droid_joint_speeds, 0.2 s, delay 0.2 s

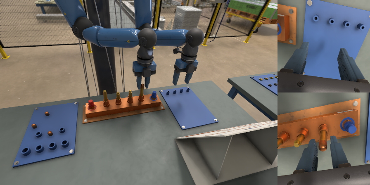R joints -49 24 77 0 -100 48, 410 157 130, 0 0 -100, -1 100 0, 28. L joints 25 1 106 0 -107 -24, 407 367 124, 1 0 -100, -1 100 0, 60. Torso joints 845. Base. Camera 912 -15 539, -72 22 -65, 25 97 5

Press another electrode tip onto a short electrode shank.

[0.36, 0.04, -0.07, 0.00, 0.03, -0.36, 0.70, -0.01, -0.01, 0.03, 0.00, -0.01, 0.01, 0.36, 0.000, 0.000, 0.000, 0.00]
